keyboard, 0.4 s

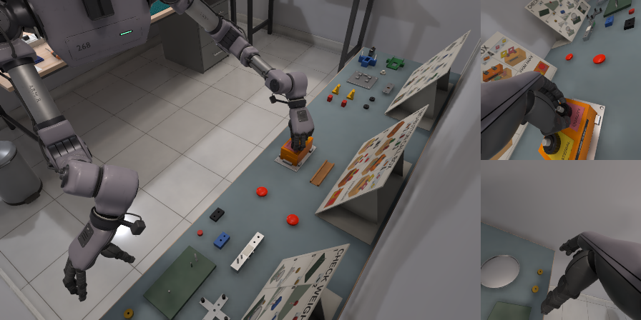R -311 681 298, 6 99 -10, -76 -2 -65, 96, tips 15 -12 123, 26 105 124, 5 106 125, -16 106 122, -40 102 103. L 185 835 861, 1 100 0, -22 1 98, 24, tips 15 -28 124, 22 -67 125, 5 -66 125, -12 -43 56, -28 -40 51. Base. Camera 1720, -2 73 68, 100 2 0

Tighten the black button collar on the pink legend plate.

L> d1 w1 e47 l1 x15
